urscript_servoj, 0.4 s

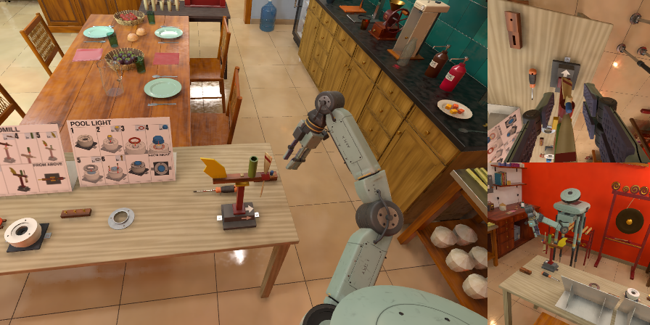R joints 47 113 -71 61 -56 112 110, 764 -54 332, -6 34 -94, -98 -17 0, 39. Torso joints 620. Base. Camera 138 254 1020, 67 -15 -73, -15 -99 7
servoj([0.8257, 1.9747, -1.2317, 1.0654, -0.9766, 1.9569, 1.9173])
rq_move(172)
set_torso([0.620])
set_base([0.000, 0.000, 0.0000])

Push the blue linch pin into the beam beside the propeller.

servoj([0.8355, 1.9709, -1.2462, 0.9933, -1.0024, 1.9890, 1.8326])
rq_move(127)
